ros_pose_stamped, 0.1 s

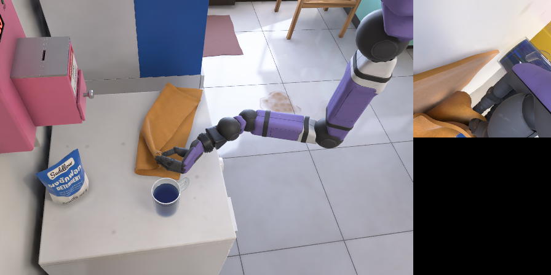R 509 4 57, 98 -21 -4, 18 91 -37, 0, tips 16 40 121, 22 55 121, 3 50 124, -13 48 120, -27 49 106. Base. Camera 533 587 1009, -15 -56 -81, -99 14 9
pose: {position: {x: 0.5087, y: 0.0042, z: 0.0568}, orientation: {x: -0.061, y: 0.720, z: -0.204, w: 0.661}}
gripper: {position: 0.0000}
thumb: {thumb_x: 0.0162, thumb_y: 0.0403, thumb_z: 0.1211}
index: {index_x: 0.0217, index_y: 0.0555, index_z: 0.1213}
middle: {middle_x: 0.0030, middle_y: 0.0497, middle_z: 0.1238}
ring: {ring_x: -0.0127, ring_y: 0.0476, ring_z: 0.1197}
little: {little_x: -0.0267, little_y: 0.0490, little_z: 0.1058}
base: {forward: 0.0000, left: 0.0000, turn_left: 0.000}

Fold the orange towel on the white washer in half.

pose: {position: {x: 0.5074, y: 0.0046, z: 0.0554}, orientation: {x: -0.065, y: 0.722, z: -0.207, w: 0.657}}
thumb: {thumb_x: 0.0218, thumb_y: 0.0776, thumb_z: 0.0965}
index: {index_x: 0.0190, index_y: 0.0290, index_z: 0.1086}
middle: {middle_x: 0.0058, middle_y: 0.0350, middle_z: 0.1156}
ring: {ring_x: -0.0127, ring_y: 0.0484, ring_z: 0.1197}
little: {little_x: -0.0266, little_y: 0.0488, little_z: 0.1063}
base: {forward: 0.0000, left: -0.0003, turn_left: 0.000}
